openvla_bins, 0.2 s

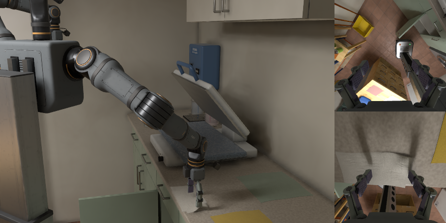R 107 339 1314, -1 95 31, 24 30 -92, 93. L -561 -260 1678, 1 97 25, 86 12 -49, 106. Camera 685, -1 -97 -25

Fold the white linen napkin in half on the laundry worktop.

125 135 129 128 128 128 224 128 128 128 128 128 128 255
